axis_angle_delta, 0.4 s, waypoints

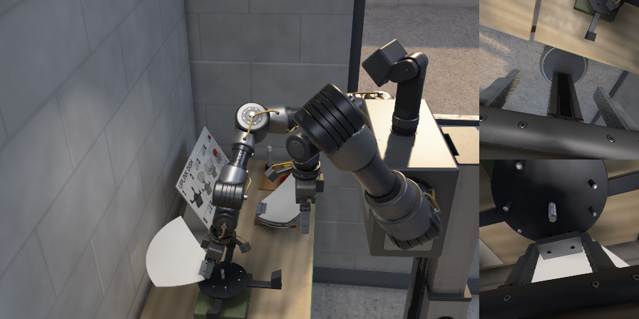R 574 -10 157, 30 -2 -95, 8 100 0, 64. L 300 125 470, 0 0 -100, 0 -100 0, 110. Base. Camera 362 1243 1351, 7 -84 -54, -100 -6 -3

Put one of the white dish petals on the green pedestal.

right position: 0.1 0.2 -1.0; rotation: 0.05 -0.99 0.11 0.7; gripper: 5.4
left position: 0.0 0.0 0.0
base: 0.0 0.0 0.0
